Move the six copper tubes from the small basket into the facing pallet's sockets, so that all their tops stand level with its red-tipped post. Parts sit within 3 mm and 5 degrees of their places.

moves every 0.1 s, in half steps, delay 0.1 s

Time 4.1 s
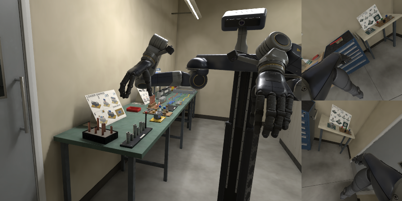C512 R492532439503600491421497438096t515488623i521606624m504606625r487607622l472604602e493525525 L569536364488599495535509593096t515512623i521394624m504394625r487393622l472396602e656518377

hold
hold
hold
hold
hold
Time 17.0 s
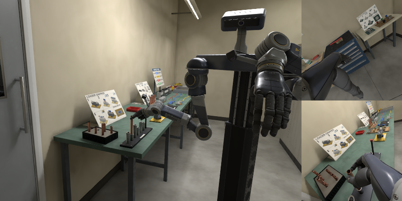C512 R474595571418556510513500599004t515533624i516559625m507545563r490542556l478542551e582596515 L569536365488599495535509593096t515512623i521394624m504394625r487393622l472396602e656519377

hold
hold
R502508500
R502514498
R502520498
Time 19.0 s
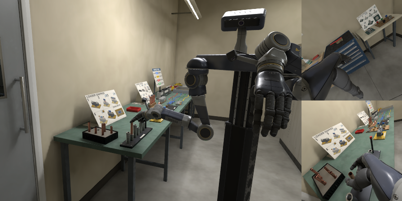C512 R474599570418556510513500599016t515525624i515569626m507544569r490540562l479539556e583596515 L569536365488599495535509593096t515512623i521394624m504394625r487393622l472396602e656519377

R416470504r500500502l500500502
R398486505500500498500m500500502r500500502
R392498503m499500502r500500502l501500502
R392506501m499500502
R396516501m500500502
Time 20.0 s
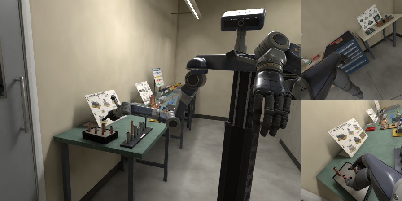C512 R426599570419558511513500599017t515525624i515569626m506543574r490540566l479539559e539590547 L569536365488599495535509593096t515512623i521394624m504394625r487393622l472396602e656519377

hold
hold
hold
hold
R502510500t500501500i500498500
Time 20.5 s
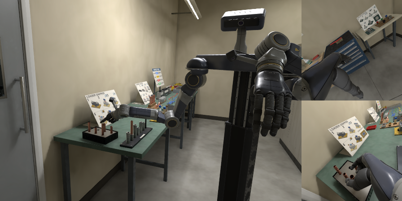C512 R425602570419558510513500599017t515525624i515569626m506543574r490540566l479539559e539590547 L569536365488599495535509593096t515512623i521394624m504394625r487393622l472396602e656519377

R504520500t501506499i501493499m500500499r500500499l500500499
R504526502t500501500i500498500m500501500r500499500l500500501
R504528502t500505499i500494499m500500499r500500499l500500499
R502524500t499499500i499502500m500500501r500500501l500500501
R502518500t500502500i500497500m500500501
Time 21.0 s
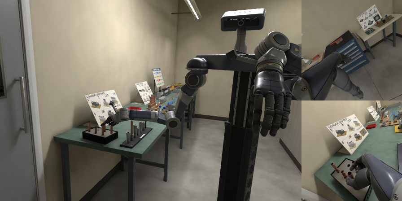C512 R425609571419558510513500599011t515528624i515564625m506543573r490540566l479539559e540590546 L569536365488599495535509593096t515512623i521394624m504394625r487393622l472396602e656519377

R502510500t500502501i500497501
R502506500
Rt500503501i500495500
Rt500504500i501493500
Rt500505500i501493500
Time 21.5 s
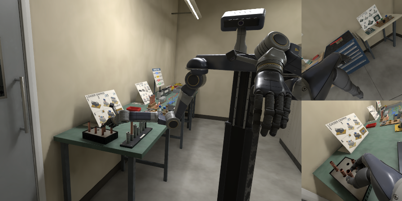C512 R425611570419558510512500599006t515531625i515561626m506543574r490540567l479539560e540591546 L569536365488599495535509593096t515512623i521394624m504394625r487393622l472396602e656519377

Rt500503499i500497499
Rt501507498i501494497m500500498r500500498l500500499
Rt501511497i501490496m500500497r500500497l501500497
hold
R504496500t501511497i502490497m500500497r500500497l501501497
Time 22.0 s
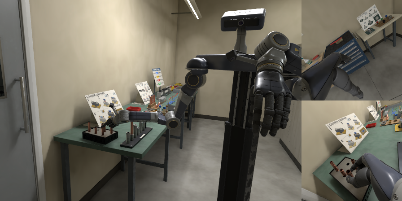C512 R425611570419558510512500599004t515532625i516558626m506544572r490540564l479539558e540591546 L569536365488599495535509593096t515512623i521394624m504394625r487393622l472396602e656519377

Rm500500497r500500497l501500497
Rm500500497
Rm500500497r500500497l500500498
hold
R502490502m500500497r500501497l500500498
R502472502
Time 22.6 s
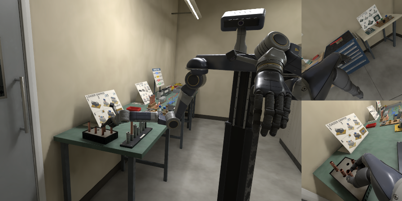C512 R425611570419558510512500599004t515533625i516559626m506544568r490540560l479539554e540591546 L569536365488599495535509593096t515512623i521394624m504394625r487393622l472396602e656519377

R502454502m500500497r500501498l500501498e492492510
R502440500e487490511
R508428502500502500500m500501497r500501498e486492509
R516416507500504500500e486492507
R533414516500506500500l500501499e496496508
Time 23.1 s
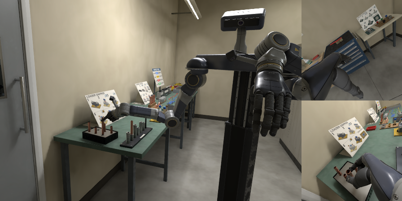C512 R426598570419558511513500599004t515533624i516559626m506544564r490541557l479540552e538589547 L569536365488599495535509593096t515512623i521394624m504394625r487393622l472396602e656519377

R557426523500508500500t502510497r499501499e514504505
R577446532500508500500e534514500
R588464538500506500500e550522493
R594480541500506500500e561526483
R598494541500508500500e565526473
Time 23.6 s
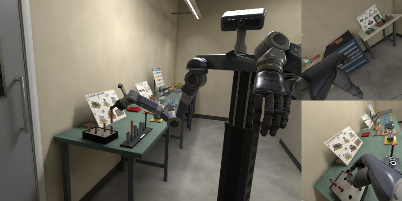C512 R442580578420558515519500598004t516533624i516559626m506545563r490542556l478541551e545592548 L569536365488599495535509593096t515512623i521394624m504394625r487393622l472396602e656519377

R598504541500508500500e570524463
R596512541500508500500
R594520541500508500500
R590528539500508500500
R580534536500506500500
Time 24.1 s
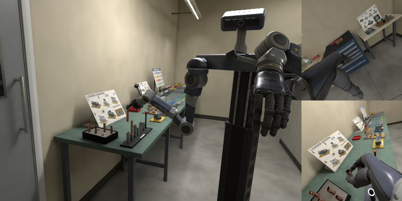C512 R468582589422559521526500597004t516533624i516559626m506545563r490542556l478541551e564598536 L569536365488599495535509593096t515512623i521394624m504394625r487393622l472396602e656519377

R567538529500506500500
R547538520
R527532513e525496471
R512522507e517498487
Re508500496
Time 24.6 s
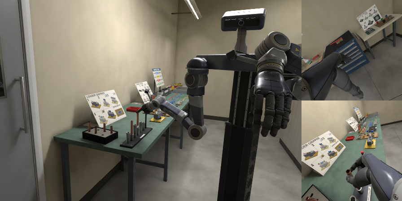C512 R484592596422559524530500596004t516533624i516559626m506545563r490542556l478541551e575598521 L569536365488599495535509593096t515512623i521394624m504394625r487393622l472396602e656518377

R504502504
hold
hold
hold
R500502498
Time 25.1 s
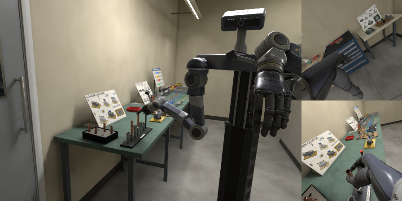C512 R484593596422559524530500596004t516533624i516559626m506545563r490542556l478541551e576598521 L569536365488599495535509593096t515512623i521394624m504394625r487393622l472396602e656519377

R502504498
R502506498
R502508500
R500510502
R502510502
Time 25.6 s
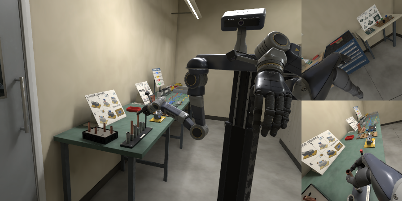C512 R484594595423559524530500596004t516533624i516559626m506545563r490542556l478541551e577598520 L569536365488599495535509593096t515512623i521394624m504394625r487393622l472396602e656519377

R502510502
R502510502
hold
hold
hold
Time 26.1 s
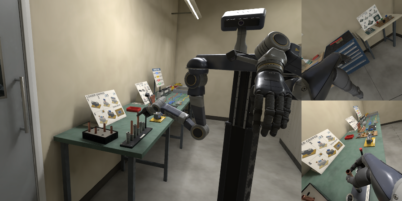C512 R484597595422559524530500596004t516533624i516559626m506545563r490542556l478541551e578597519 L569536365488599495535509593096t515512623i521394624m504394625r487393622l472396602e656518377

R502504500
R502512500
R500520502
R500526502
R502528502
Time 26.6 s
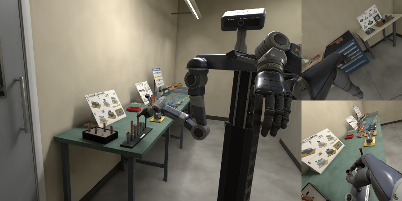C512 R484599595423559524530500596004t516533624i516559626m506545563r490542556l478541551e579597519 L569536365488599495535509593096t515512623i521394624m504394625r487393622l472396602e656518377

R502524502t502507498i501492497r500501500
R502516502t500502499i500497499r500501500
Rt500499500i500501500r500499500
Rt500498500i500503500r500499500
Rt500497500i500504500
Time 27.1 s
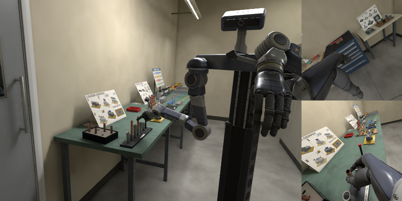C512 R484605595422558524530500596006t516531624i516559626m506545563r490543556l478541551e580597517 L569536365488599495535509593096t515512623i521394624m504394625r487393622l472396602e656518377

Rt500496500i500504500
Ri499506500m500499505r500500503l500500503
Ri499504500m500499504r500499504l500499503
Rm500499508r500499507l501498506
Rm500500505l500499503
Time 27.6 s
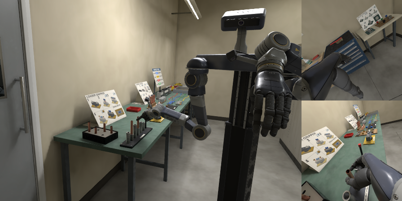C512 R484605595422559524530500596013t516527625i516566626m507544566r490541559l478541553e580597517 L569536365488599495535509593096t515512623i521394624m504394625r487393622l472396602e656518377

R500502502r500499504l500500503
Rm500500502r500500502l500500502
Rm500500502r500500502
Rm500500502r500500502
Rt500501500m500500502l501500501
R502490502t500498500i500503500
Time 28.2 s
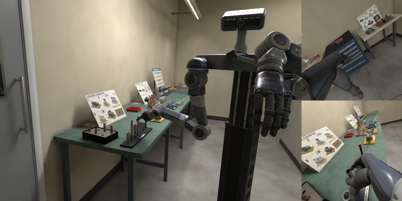C512 R484605595422559524530500596013t516527625i515567626m507543572r490540565l478540558e580597517 L569536365488599495535509593096t515512623i521394624m504394625r487393622l472396602e656518377

R502474502
R492460502l500500501
R474452499502496500500
R448456497500490502500t500499500
R422466494500484502500
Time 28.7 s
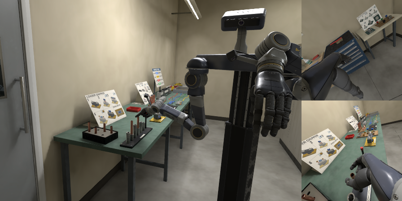C512 R481597595422558523528500596017t515525625i515569626m507543574r490540566l479539559e577598521 L569536365488599495535509593096t515512623i521394624m504394625r487393622l472396602e656518377

R408476493500480502500
R404482493500476502500
R402488493500474502500
R402492493500476502500e443490553
R402496491500476502500
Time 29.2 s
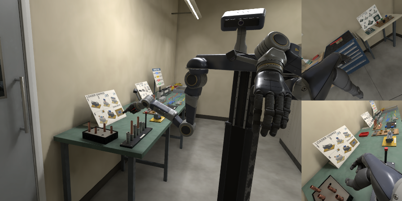C512 R456591592418557507509500600017t515524624i515570626m507543574r490540566l478539560e561598535 L569536365488599495535509593096t515512623i521394624m504394625r487393622l472396602e656519377

R402500493500476502500
R402502491500476504500
R402506493500476504500
R402510493500476502500
R404514493500476502500e442462543
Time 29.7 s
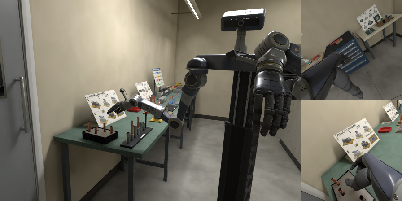C512 R428591589417555488486500599017t515524625i515570626m507543574r490540566l478539560e545592547 L569536365488599495535509593096t515512623i521394624m504394625r487393622l472396602e656519377

R406522491500474504500
R408530493500476504500
R420534494500480502500
R440540495500486502500
R464540498500492502500
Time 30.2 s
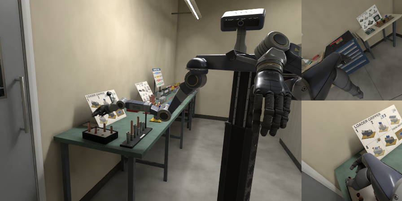C512 R402598586421554470465500593017t515524625i515570626m507543574r490540566l478539560e528580557 L569536366488599495535509593096t515512623i521394624m504394625r487393622l472396602e656519377

R486532497
R498520500
hold
R504500500
hold
